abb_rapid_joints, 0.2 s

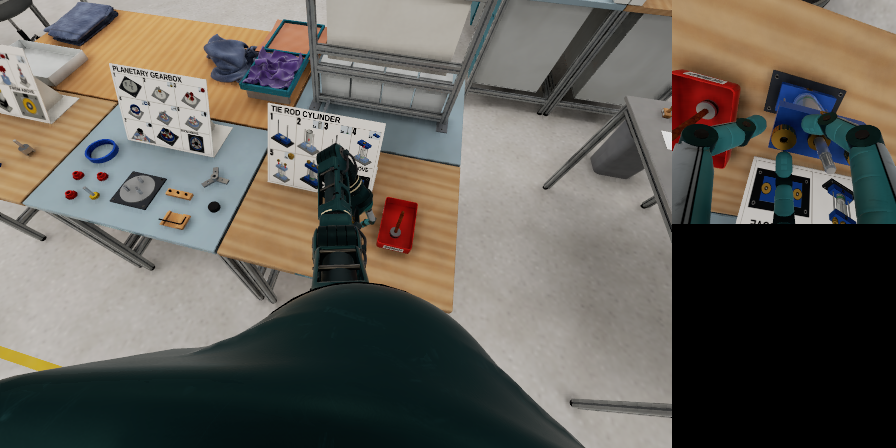R joints -14 39 50 -36 -108 -64, 545 57 960, 0 0 -100, 28 96 0, 42, tips 0 -29 152, 25 15 153, -25 15 153. Torso joints 842. Base. Camera 95 15 1720, 48 11 -87, 21 -98 0
MoveAbsJ [-14.5,38.7,49.9,-35.7,-108.3,-64.4], vmax, fine, tool0;
g_MoveTo 41.9;
Set_thumb [0.0,-29.2,152.1];
Set_index [25.4,14.7,152.6];
Set_middle [-25.4,14.7,152.8];
Set_torso [841.9];
Set_base [0.0,0.0,0.0];

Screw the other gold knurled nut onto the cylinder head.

MoveAbsJ [-13.0,43.7,39.8,-29.2,-111.8,-48.5], vmax, fine, tool0;
g_MoveTo 41.5;
Set_thumb [0.0,-28.7,152.1];
Set_index [25.2,14.7,152.6];
Set_middle [-25.4,14.4,152.8];
Set_base [-0.1,0.0,0.0];
